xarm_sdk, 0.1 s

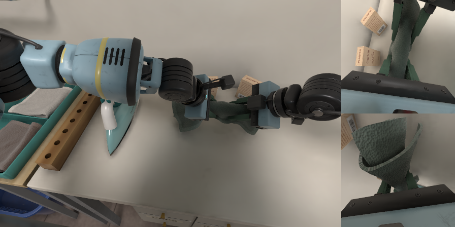R 562 -126 912, 40 57 -72, -87 0 -48, 34. L 562 -61 913, 42 -50 -76, -88 0 -48, 34. Base. Head 9 49. Camera 201 12 1282, 65 10 -75, 15 -99 0
right.set_servo_cartesian([562.0, -125.9, 912.0, -146.1, 29.8, -71.8])
right.set_gripper_position(262)
left.set_servo_cartesian([561.9, -61.0, 912.8, -147.6, -25.8, -105.5])
left.set_gripper_position(263)
base.move(0.0, 0.0, 0.0)
head.move(8.7, 48.6)

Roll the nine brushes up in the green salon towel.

right.set_servo_cartesian([568.6, -125.8, 912.7, -142.2, 28.6, -69.9])
right.set_gripper_position(251)
left.set_servo_cartesian([568.4, -61.0, 913.4, -143.9, -24.8, -107.1])
left.set_gripper_position(249)
head.move(8.9, 48.6)
